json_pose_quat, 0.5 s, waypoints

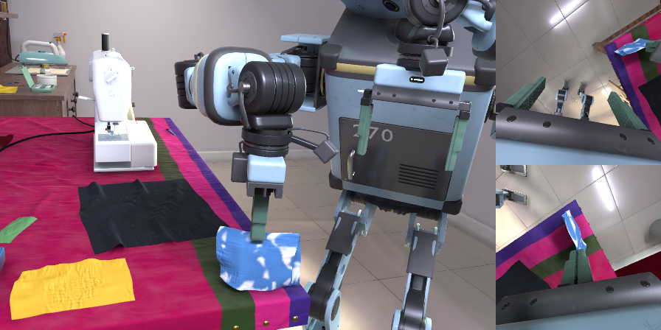R 601 -116 99, 1 0 -100, 89 46 0, 2. L 495 57 226, 0 0 -100, 0 -100 0, 110. Camera 1134 108 375, -87 -40 -29, -44 89 7
{"right": {"position": [0.601, -0.116, 0.099], "rotation": [0.004, 0.519, 0.855, 0.000], "gripper": 0.002}, "left": {"position": [0.495, 0.057, 0.226], "rotation": [0.000, 1.000, 0.000, 0.000], "gripper": 0.110}}

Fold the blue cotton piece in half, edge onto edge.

{"right": {"position": [0.596, -0.120, 0.096], "gripper": 0.003}}
